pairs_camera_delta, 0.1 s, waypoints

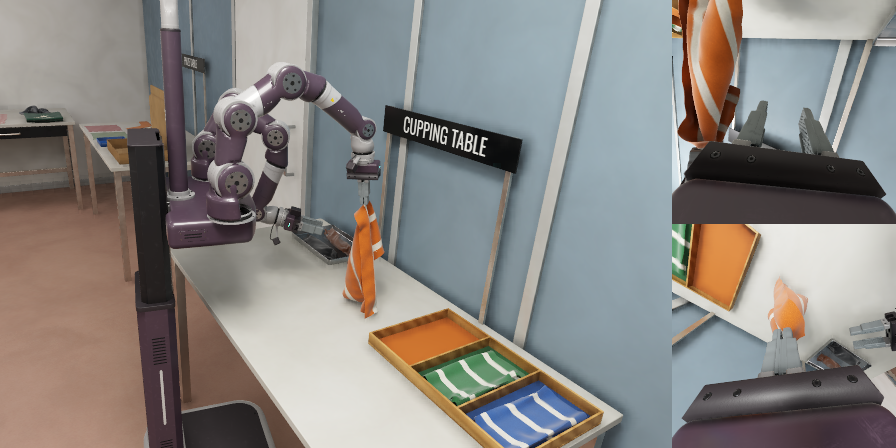R 88 -74 1568, 5 91 41, -97 -6 25, 2. L -60 13 1801, 95 26 16, -6 -37 93, 45. Base. Camera 885, 6 -93 -36

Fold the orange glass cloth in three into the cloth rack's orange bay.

R: position x=+0 y=+0 z=+0 rotation rx=+0.0 ry=+0.0 rz=+0.0 grip=-2 | L: position x=-1 y=+0 z=-1 rotation rx=+0.1 ry=-0.4 rz=+0.1
